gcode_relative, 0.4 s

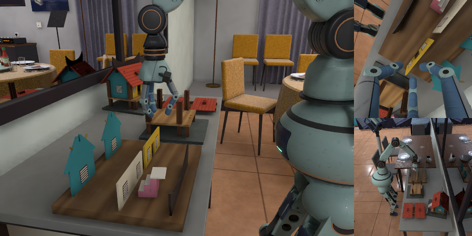R 474 62 150, -1 -1 -100, 100 7 -1, 38, tips 0 -32 147, 21 12 147, -21 12 147. Base. Camera 281 782 388, 17 -93 -33, -98 -18 0

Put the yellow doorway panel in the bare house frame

G91 G1 X13.9 Y17.6 Z-42.6 A0.0 B0.2 C-3.6 S23.2
M100 (thumb) 0.0 6.1 0.0
M100 (index) -2.6 -0.9 -0.1
M100 (middle) 2.6 -0.9 -0.1
